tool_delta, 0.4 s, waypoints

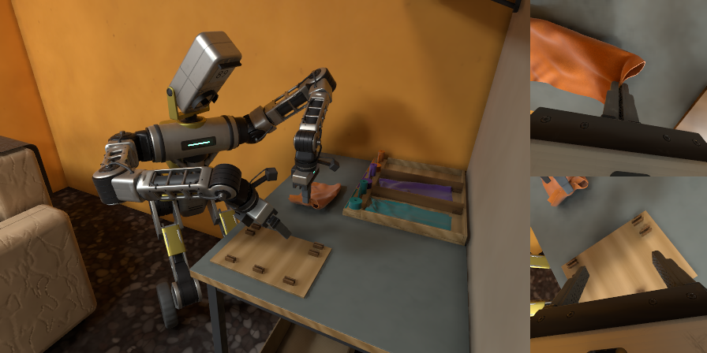R 13 471 693, 47 79 39, 64 0 -77, 100. L 130 526 916, 7 99 13, -46 15 -88, 3. Base. Camera 1321, 0 44 90, 100 1 0

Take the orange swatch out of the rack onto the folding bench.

R500500500 L504527519498498494502 B500500500
